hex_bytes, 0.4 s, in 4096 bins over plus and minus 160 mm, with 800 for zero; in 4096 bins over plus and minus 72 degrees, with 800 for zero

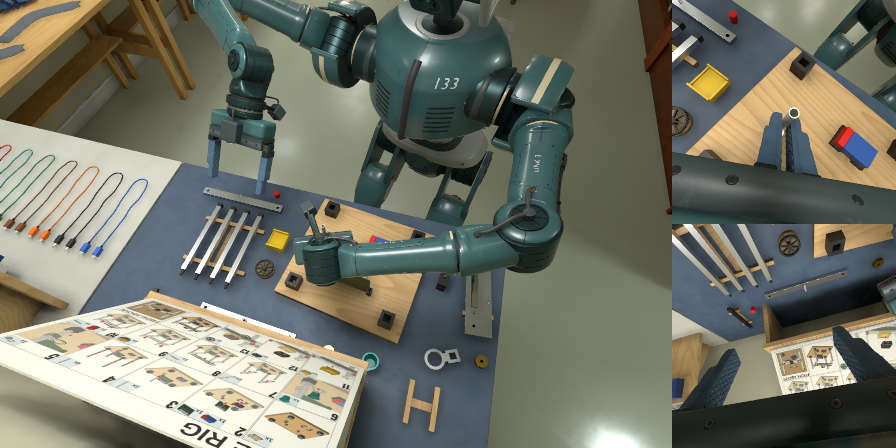R -225 540 432, -27 77 -58, 91 1 -41, 99. L -65 686 377, -6 77 64, 100 0 10, 6. Base. Camera 805, -5 86 51, 100 6 0

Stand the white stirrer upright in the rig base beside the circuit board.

8008008008008008001A47BF80B850800800800FFF800800800
